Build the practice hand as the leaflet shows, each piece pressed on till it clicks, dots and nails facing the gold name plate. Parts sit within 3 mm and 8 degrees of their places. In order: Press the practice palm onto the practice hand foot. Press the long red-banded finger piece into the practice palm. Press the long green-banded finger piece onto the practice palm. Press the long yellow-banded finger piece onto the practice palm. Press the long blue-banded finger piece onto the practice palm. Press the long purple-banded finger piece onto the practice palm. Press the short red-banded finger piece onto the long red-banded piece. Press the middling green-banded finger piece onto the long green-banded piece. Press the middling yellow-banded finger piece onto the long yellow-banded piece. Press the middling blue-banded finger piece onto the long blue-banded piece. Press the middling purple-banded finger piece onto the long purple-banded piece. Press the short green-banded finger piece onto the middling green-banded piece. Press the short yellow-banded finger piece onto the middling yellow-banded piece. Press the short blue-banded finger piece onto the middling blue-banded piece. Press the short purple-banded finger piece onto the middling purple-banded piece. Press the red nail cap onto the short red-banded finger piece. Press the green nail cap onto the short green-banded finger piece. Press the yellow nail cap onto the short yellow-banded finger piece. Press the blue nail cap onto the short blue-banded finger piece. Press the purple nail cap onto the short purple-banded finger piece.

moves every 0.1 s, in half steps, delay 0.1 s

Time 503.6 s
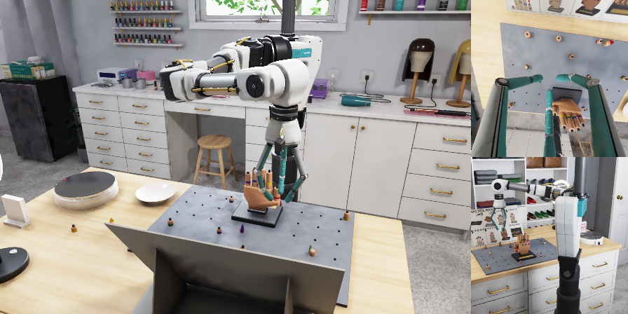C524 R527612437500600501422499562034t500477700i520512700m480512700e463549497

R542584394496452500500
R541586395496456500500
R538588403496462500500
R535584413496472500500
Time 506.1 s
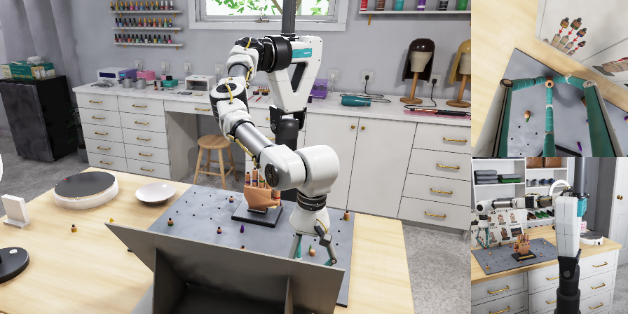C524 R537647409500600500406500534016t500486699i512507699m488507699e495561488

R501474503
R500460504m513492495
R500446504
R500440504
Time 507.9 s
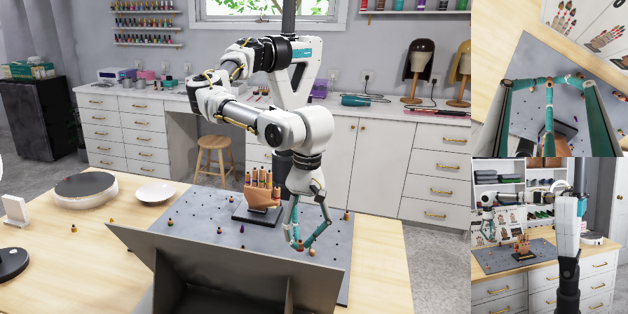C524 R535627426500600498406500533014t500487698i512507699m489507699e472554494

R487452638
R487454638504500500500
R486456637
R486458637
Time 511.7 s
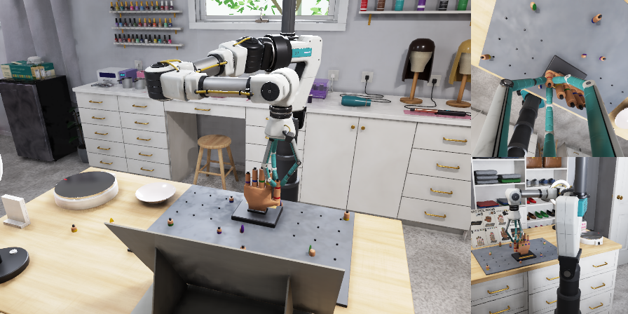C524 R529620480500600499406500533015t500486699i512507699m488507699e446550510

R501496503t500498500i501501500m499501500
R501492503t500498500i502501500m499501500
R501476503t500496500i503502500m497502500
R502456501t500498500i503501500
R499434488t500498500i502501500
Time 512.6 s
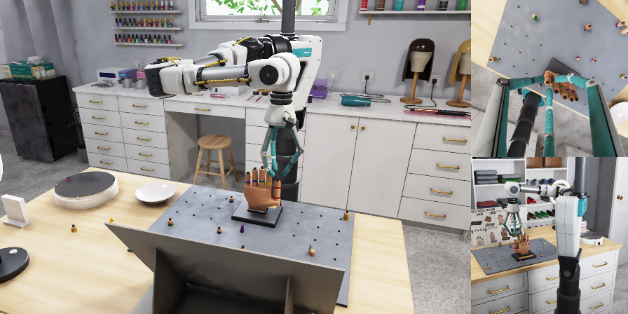C524 R527607473500600499406500533027t500480699i517510699m482510699e447547509

R466516380m498501500
R467538378500500500500
R466550380i501500500e525508481
R467560384e531512477
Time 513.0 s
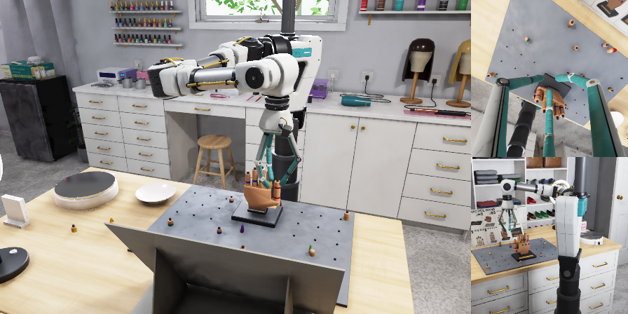C524 R522610454500600500406500533031t500478700i519511700m481511699e452549505

R467564387
R470570391
R471574393
R472576400
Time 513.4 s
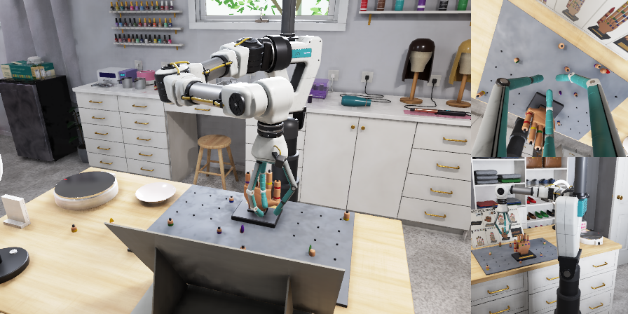C524 R516621435500600501406500534032t500478700i519511700m480511699e459551500

R474576410
R481568433
R488558456
R494538480
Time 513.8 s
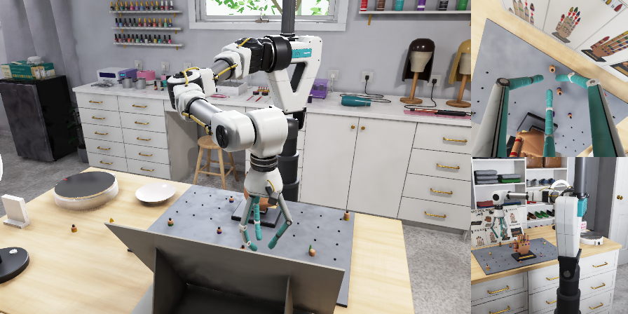C524 R512632421500600501406500534032t500478700i519511700m480511699e465555497

R498522495
R502508501
hold
hold
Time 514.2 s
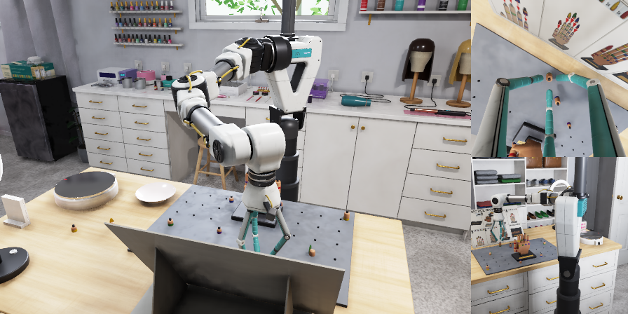C524 R512638418500600500406500533032t500478700i519511700m480511699e468557496

hold
R501508503
R501520503
R501530503
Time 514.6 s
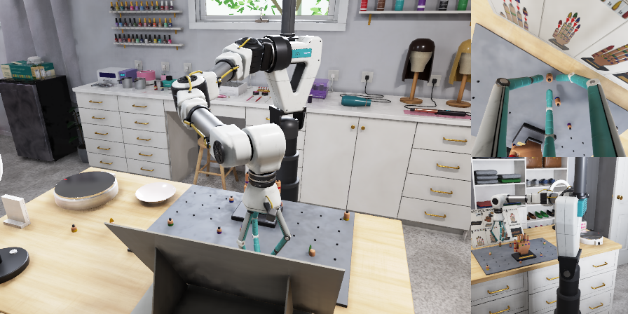C524 R512639418500600500406500533032t500478700i519511700m480511699e468557496

R501534503t500504500i497498500m502499500
R500528504t500506500i495497500m504498500
R500520504t500506500
R500510504t500505500i495497500m504498500
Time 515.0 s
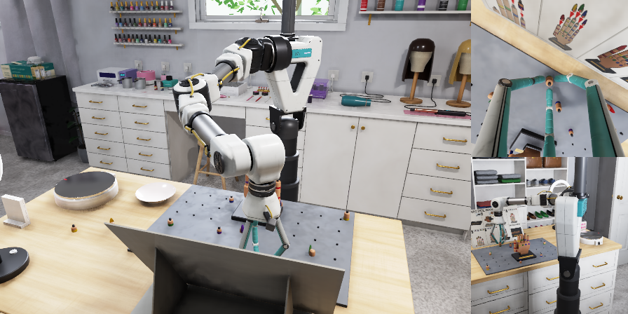C524 R512644418500600500406500533022t500484700i515508700m484509699e468559496

Rm504498500
Rm504498500
Rt500505498i495497498m504498498
R503494504t500509497i490494496m509495497
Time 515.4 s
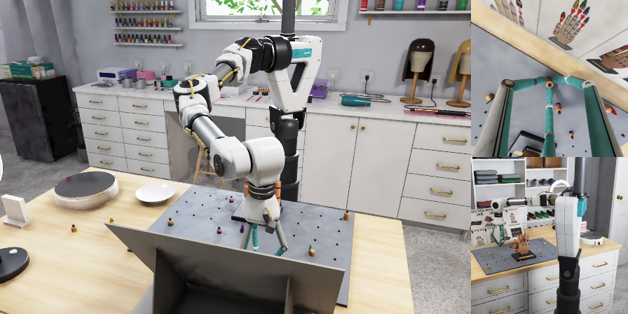C524 R512645418500600500406500533015t500487700i512506700m487508699e468560496

R501488503t500512496i485492494m513492495
R501474503
R501460503t500509497
R501444503m513492495
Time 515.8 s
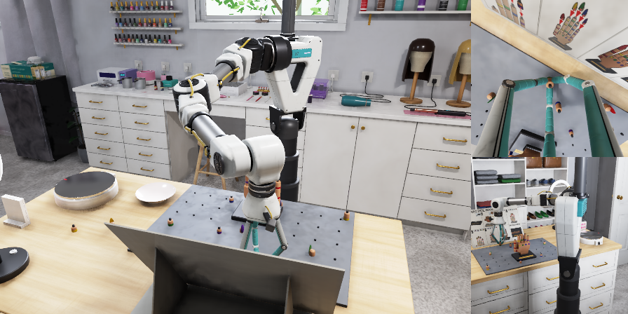C524 R512643418500600500406500534012t500489699i511506699m488507699e468559496

R503438504i487493495
R503452504
R502472505
hold
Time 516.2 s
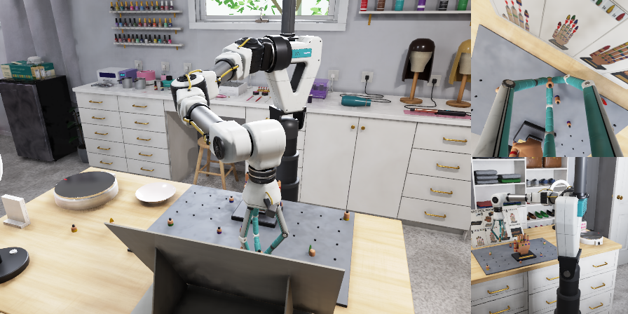C524 R512635418500600500406500534012t500489699i511506699m488507699e467556496

R501494503
hold
hold
R503480521i486494495m513493495
R505462540
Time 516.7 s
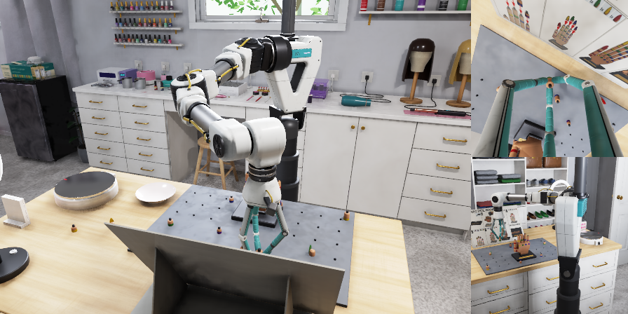C524 R512635418500600500406500534012t500489699i511506699m488507699e467556496

R507440570
R506428594
R509424611
R511422621
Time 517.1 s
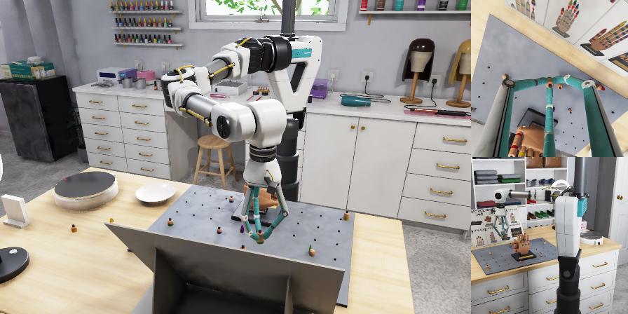C524 R513626429500600499406500534012t500489699i510506699m488507699e460553500

R511424625
R513424626
R512426628
R512428628
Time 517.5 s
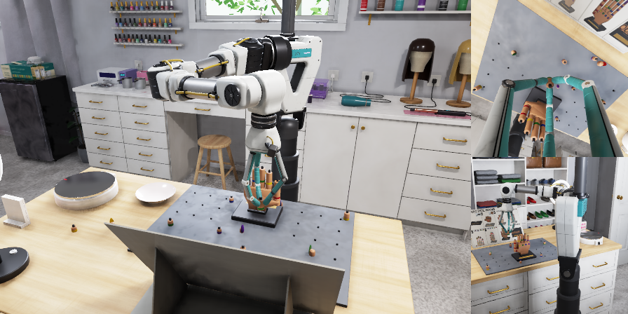C524 R514614448500600498406500533012t500489699i510506699m488507699e449549507

R512430628
R511432630
R512438628
R510448618
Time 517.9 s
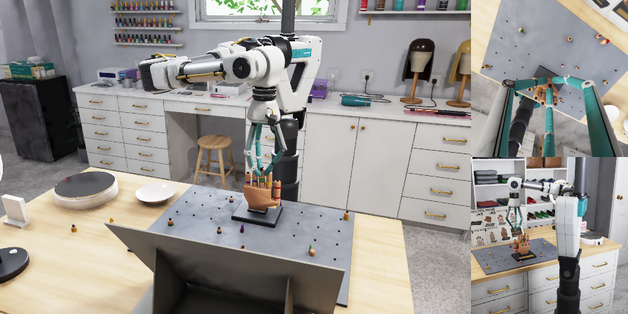C524 R516602471500600498406500534012t500489699i510506699m488507699e440545515

R509472593
R507494563
R506508534
R504510515i486495495m514493495
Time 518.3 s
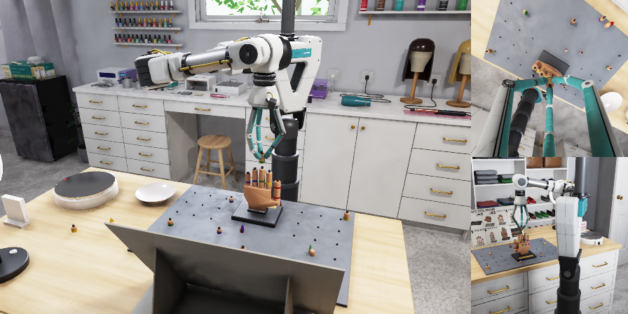C524 R517599483500600499406500533012t500489699i510506699m488507699e438544518

R502506505503500499500
hold
hold
hold
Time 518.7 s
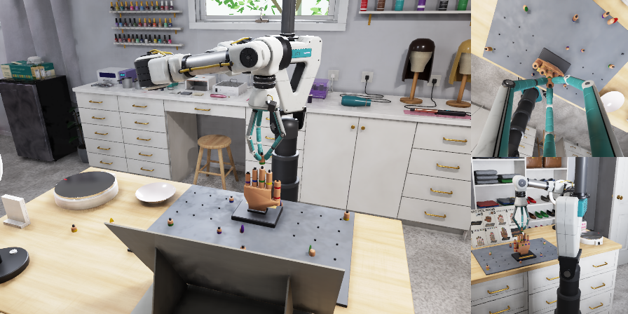C524 R517600484500600500406500533012t500490699i510507699m488508699e437544518

hold
hold
R504502502502500505500
R506506501503500508500
R507510499503500508500
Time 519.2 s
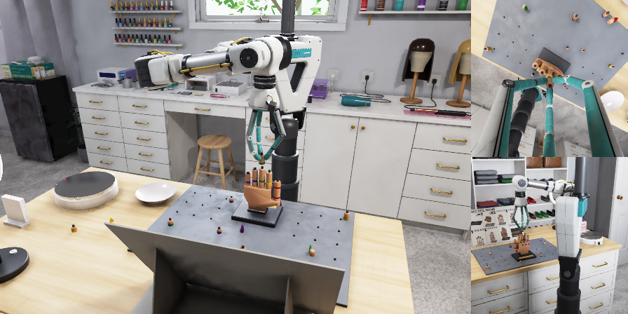C524 R517601484499600501406499533012t500490699i510507699m488508699e438544518

R506512501
R503510504
R500508504
R501504503
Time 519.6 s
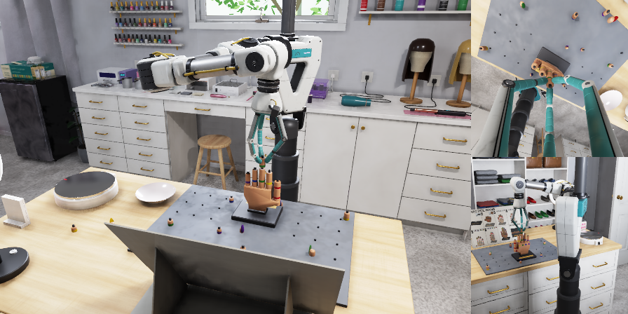C524 R518603484496600502406496533012t500490699i510507699m488508699e440545515

hold
hold
hold
R503500504t499510497i483493493m518492493
R503504504t499515494i477489489m524489489
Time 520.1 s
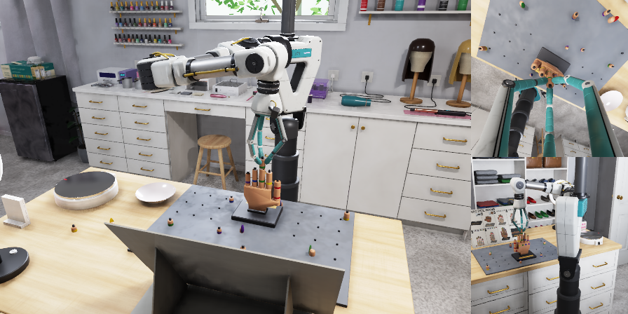C524 R518603483496600502406496533012t500490699i510507699m488508699e440545515

R501508503t499516494i476489489m525488489
R500510504t499515494i475489489m525487489
R500508504m524487489
Rt499515495
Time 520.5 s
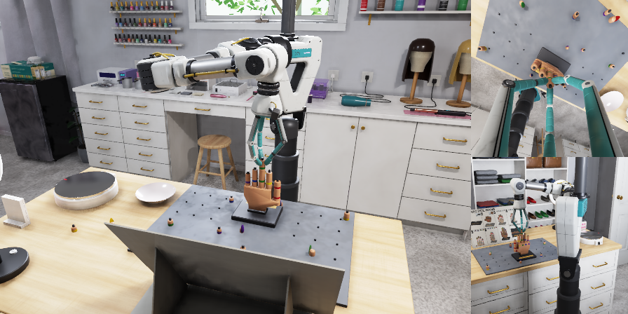C524 R518604484496600502406496533011t500491698i510506699m488508698e440545516

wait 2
R501502503t500507498i487495496m512494496
R501498503t500500499i500500501m500500501
Rt500499500i501500500m499500500e496490505
R500498504t500499500i501501500m499501500
Rt500498500i501501499m499501499
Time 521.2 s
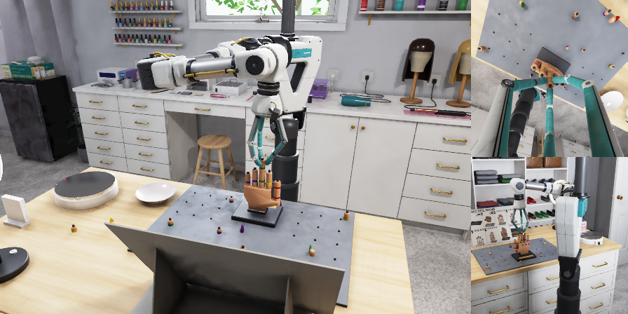C524 R518604483496600502406496533015t500489698i512507699m486509699e440545516

R500492504t500498500i502502500m498501500
R503478504t500493500i504503500m496502500
R510464503t500494501m497501501
R538464498i503501500m499500501
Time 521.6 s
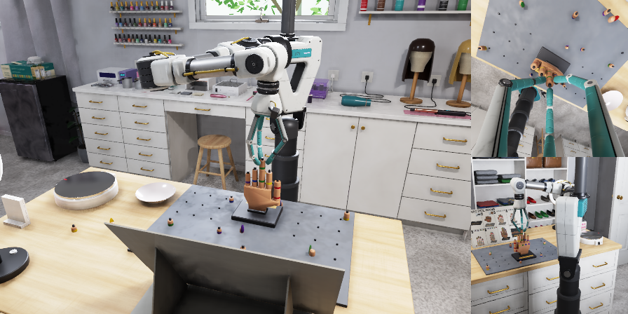C524 R518602484496600502406496533025t500482699i516510699m483511699e440544515

R570474498
R605496494t500499500
R623516492498500499500t500498500i501501500m499500500
R631532494
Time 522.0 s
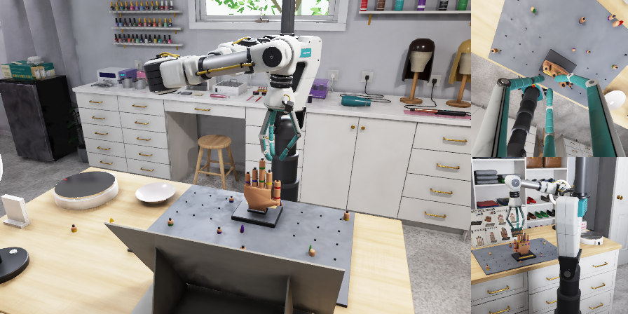C524 R531600482496600502406496533027t500480699i517510699m483510700e451546505

R631542494497500496500t500498500i502501500m498501500
R629550495
R627558494
R624564495497500496500
